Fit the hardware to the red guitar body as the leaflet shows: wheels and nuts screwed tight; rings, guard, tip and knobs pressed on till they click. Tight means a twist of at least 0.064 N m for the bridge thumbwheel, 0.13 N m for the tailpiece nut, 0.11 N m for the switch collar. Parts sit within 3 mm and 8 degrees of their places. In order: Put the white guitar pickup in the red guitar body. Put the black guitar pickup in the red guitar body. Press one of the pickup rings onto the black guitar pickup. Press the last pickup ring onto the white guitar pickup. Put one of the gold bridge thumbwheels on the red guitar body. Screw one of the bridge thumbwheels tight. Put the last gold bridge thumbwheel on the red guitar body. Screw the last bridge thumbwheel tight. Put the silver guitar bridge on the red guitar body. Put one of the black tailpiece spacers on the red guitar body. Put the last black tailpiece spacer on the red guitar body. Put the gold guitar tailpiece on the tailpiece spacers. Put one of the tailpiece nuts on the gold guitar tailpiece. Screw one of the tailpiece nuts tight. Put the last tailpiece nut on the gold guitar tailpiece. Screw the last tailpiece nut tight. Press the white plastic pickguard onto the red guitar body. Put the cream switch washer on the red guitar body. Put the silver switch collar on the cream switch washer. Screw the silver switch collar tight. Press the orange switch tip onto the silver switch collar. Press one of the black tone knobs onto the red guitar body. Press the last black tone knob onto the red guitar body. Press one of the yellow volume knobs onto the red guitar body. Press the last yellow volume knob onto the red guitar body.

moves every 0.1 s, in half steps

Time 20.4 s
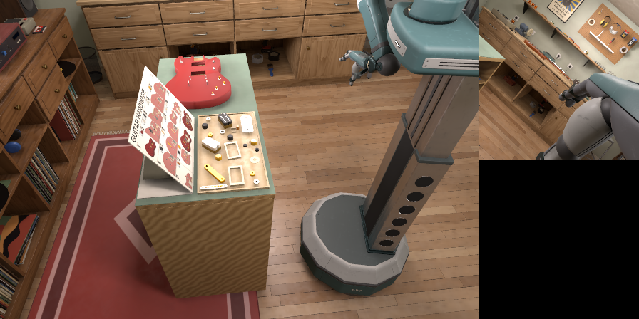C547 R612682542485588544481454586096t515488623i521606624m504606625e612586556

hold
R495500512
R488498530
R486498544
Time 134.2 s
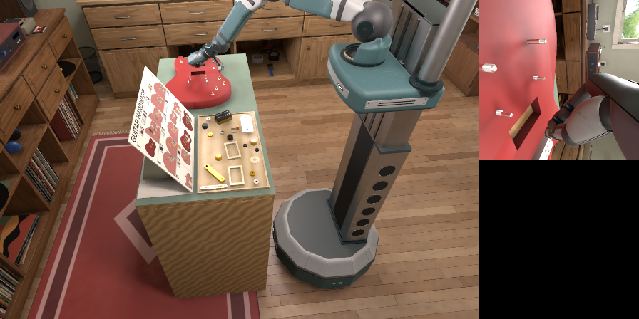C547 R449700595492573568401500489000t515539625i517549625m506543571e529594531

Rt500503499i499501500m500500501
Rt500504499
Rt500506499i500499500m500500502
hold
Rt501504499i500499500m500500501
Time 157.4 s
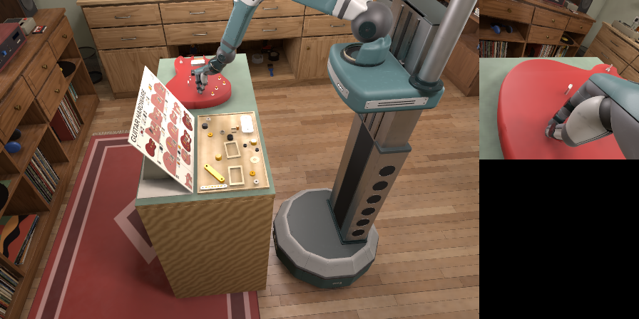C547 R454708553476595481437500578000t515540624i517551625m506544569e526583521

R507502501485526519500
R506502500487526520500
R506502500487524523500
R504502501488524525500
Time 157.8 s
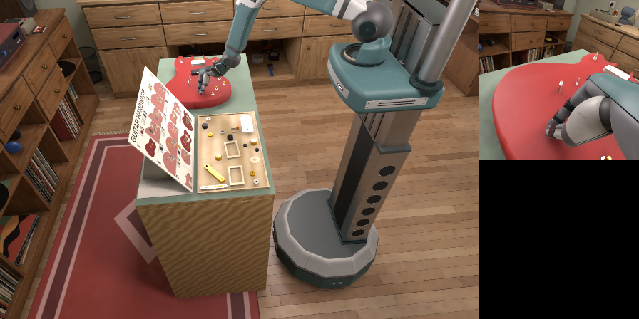C547 R455708553459588477452500588000t515540624i517551625m506544569e526584522

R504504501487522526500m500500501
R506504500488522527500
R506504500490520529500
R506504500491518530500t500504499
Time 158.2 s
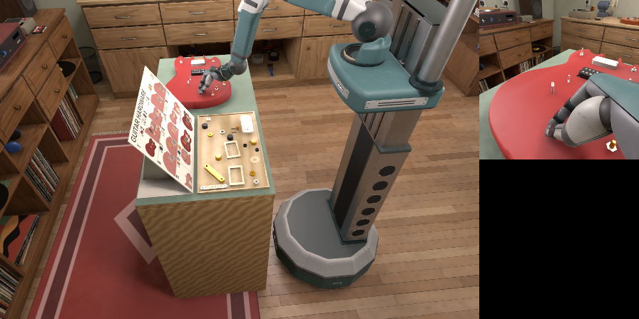C547 R455708553439576478467500594000t515540624i517551625m506544570e526587523

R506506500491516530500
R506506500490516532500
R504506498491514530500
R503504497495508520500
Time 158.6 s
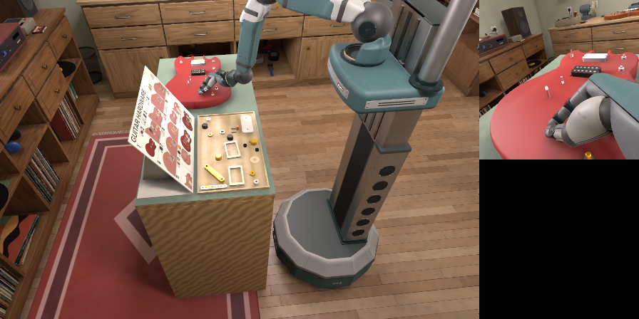C547 R455708553422560481477501597000t515540625i517551625m506544570e525594523

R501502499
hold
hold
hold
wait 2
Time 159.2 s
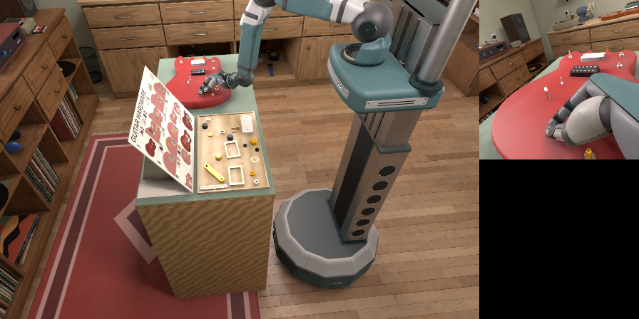C547 R455708553420557482478500598000t515539625i517551625m506544570e524596523

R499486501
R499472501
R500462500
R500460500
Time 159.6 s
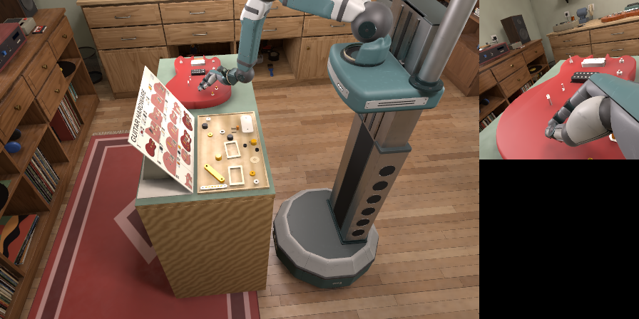C547 R455704553420557482478500598000t515540625i517551625m506544570e525591523

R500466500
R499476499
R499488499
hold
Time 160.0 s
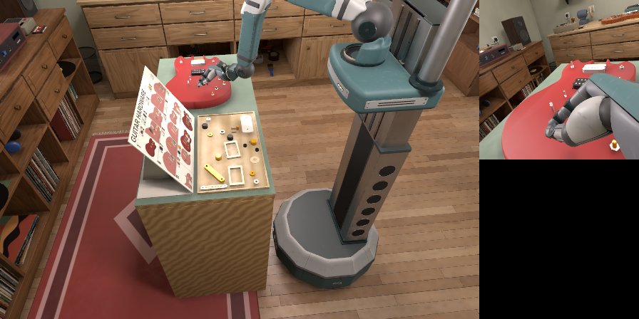C547 R455699553420557482478500598000t515540625i517551625m506544570e526586523

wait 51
Rm500500501
hold
R501500499i500498499
R506500484502494491500t500498500i499504501
R513502466506488481500t500482501i498518503m500500502
R518502448507482474500t501472500i498533501m500500503
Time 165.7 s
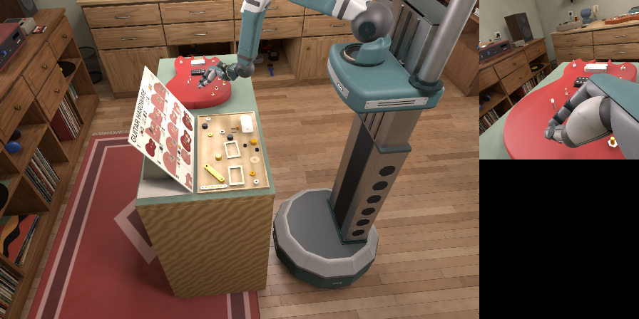C547 R457699549424562480474500597000t515535625i516554626m506543572e526584521

R522504441507478471500t500471499i499530500
R522504438510476471500t500482499i500522498
R520506437512474473500i500510498
R520506434512472473500
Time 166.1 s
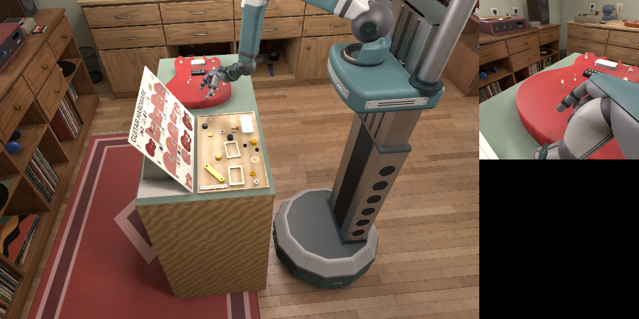C547 R462700537442577474459499591042t515508625i515586626m506544574e526577516

R520506434512472475500
R520504434512470478500
R521506435513470480500
R521506433513468480500
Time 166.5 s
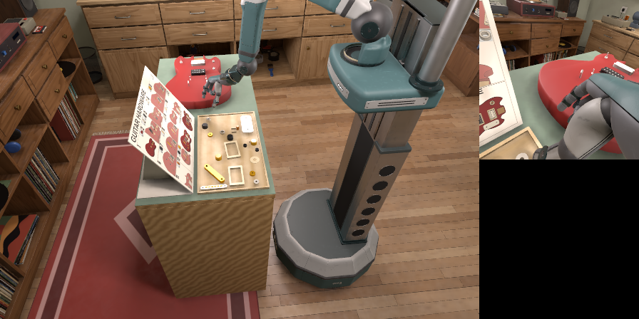C547 R467702524461588472441499581043t515507625i515587626m506544574e525572510

R521508433513468482500
R521508433514468485500
R521508433514468485500
R521508433515466487500
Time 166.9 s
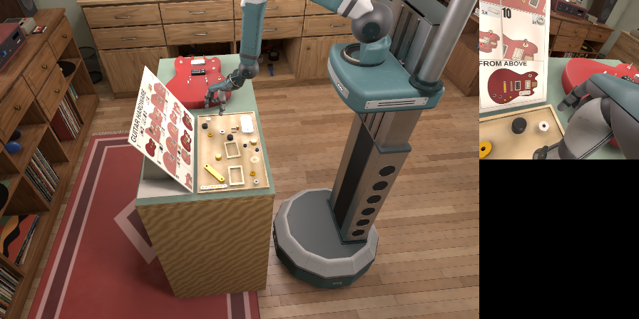C547 R473704511478594475424500565043t515507625i515587626m506544574e524569503

R521508433514466488500
R521508433515466489500
R521506435514466491500
R521508435515466492500
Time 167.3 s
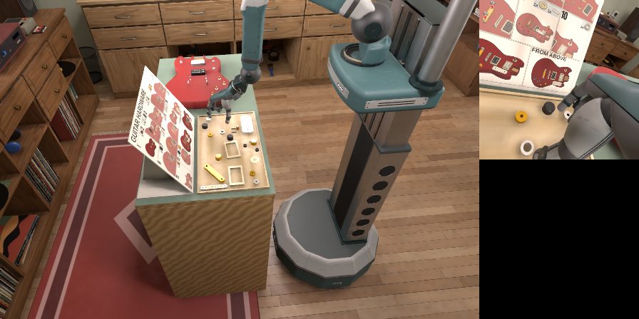C547 R478706498490598481411500545043t515507625i515587626m506544574e523568496

R521508435514464494500
R523508434515464495500
R523506434514464497500
R523508437514466497500
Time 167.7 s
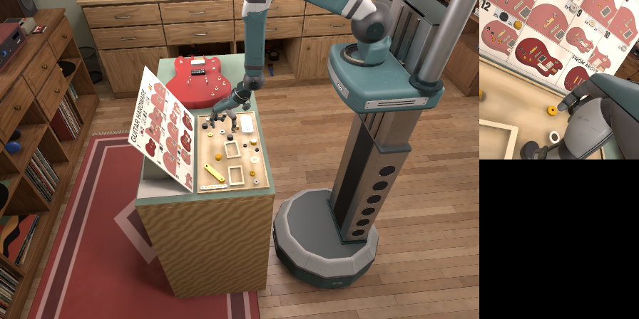C547 R483707486498600491402499521043t515507625i515587626m506544574e522568487

R523508437514466497500
R523508437514464499500
R523508437514464499500
R522508444513468501500
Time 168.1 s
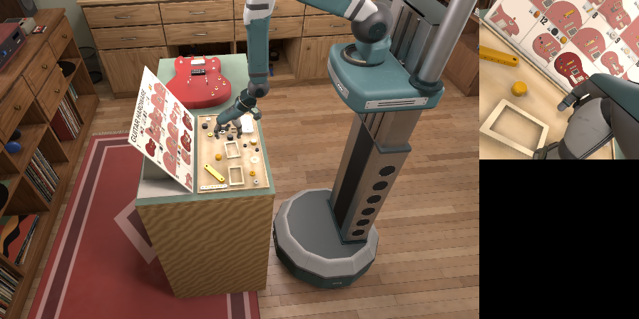C547 R487709474500600501400500495043t515507625i515587626m506544574e521569479

R518506454510474501500
R512504473506484500500
hold
R501500496
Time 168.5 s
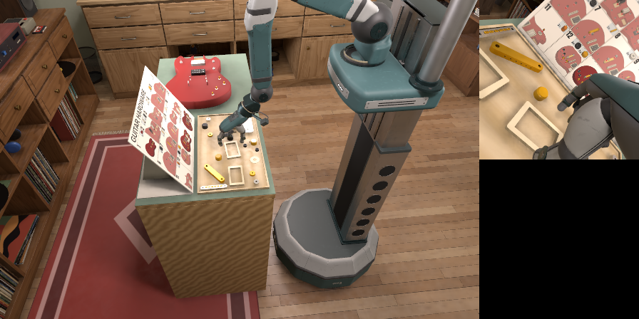C547 R490710468499600506402500482043t515507625i515587626m506544574e521569474

hold
hold
hold
R500516500
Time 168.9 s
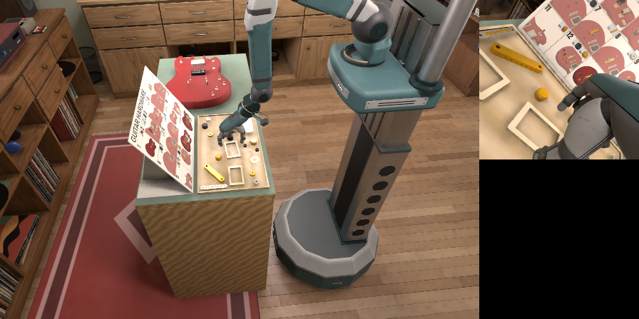C547 R490710468499600506402500483043t515507625i515587626m506544574e521569474

R500534500499502501500
R500540500
R500530500
R500516500500500500500
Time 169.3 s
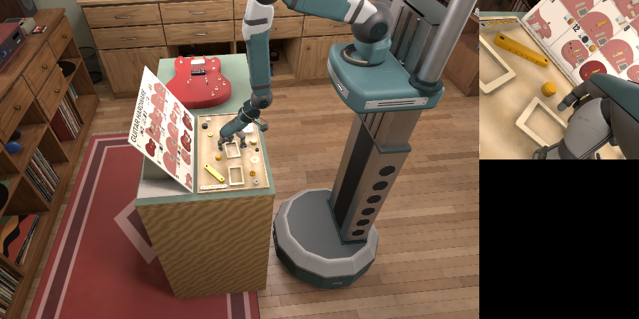C547 R490717468499600505401500483043t515507625i515587626m506544574e518576473

hold
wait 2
Rt500504500i500496500
hold
Ri500496500
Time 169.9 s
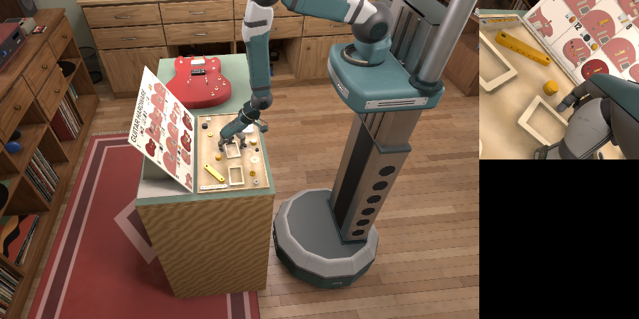C547 R490717468499600505401500483039t515509625i515584626m506544574e518577473

Rt500503500i500496500
Rt500503500i500496500
Ri500495500
Rt500503500i500495500
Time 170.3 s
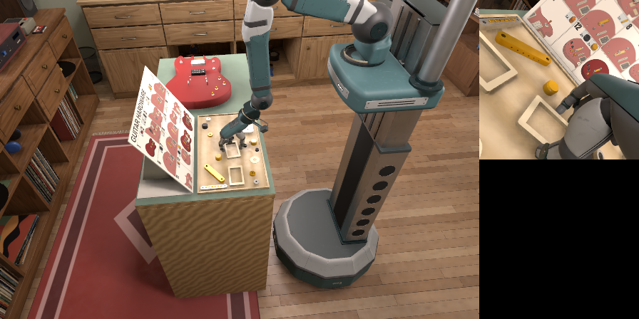C547 R490717468499600505401500483034t515513625i515579626m506544574e518577473

Rt500503500i500495500
Rt500501500i500498500
Rt500502500i500498500m500500499
Rt501503499i501496499m500500498
Rm500500497
hold
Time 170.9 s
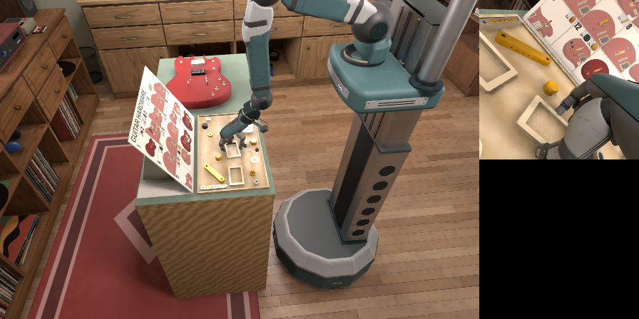C547 R490717468499600505401500483032t515512624i516576625m506544571e518577473

hold
Rt500505500m500500498
R499502501i500496500
Rm500500498
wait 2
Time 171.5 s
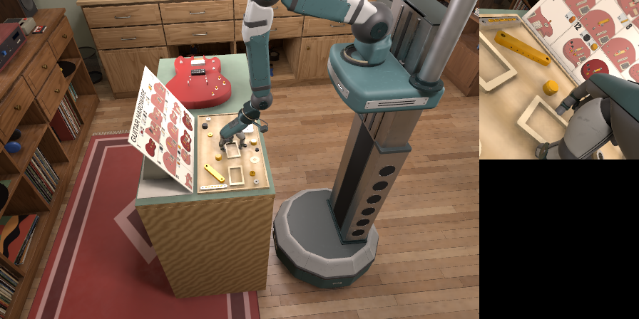C547 R490718468499600505401500483032t515513624i516576625m506544569e518577473

R499484501
R492466503
R467464513500504500500
R440476521500506500500
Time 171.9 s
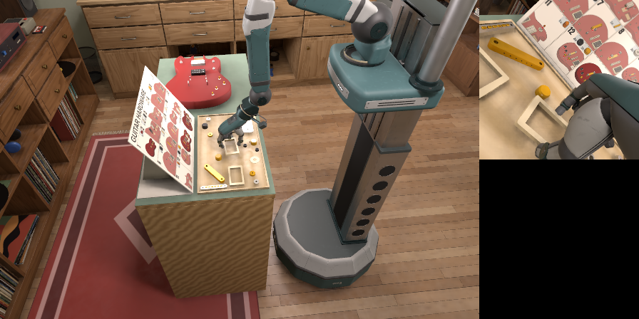C547 R487713469499600505401500484032t515513624i515576625m506544569e520572474

R426494527500508500500
R430506525500508500500
R450514519
R469516513500502500500
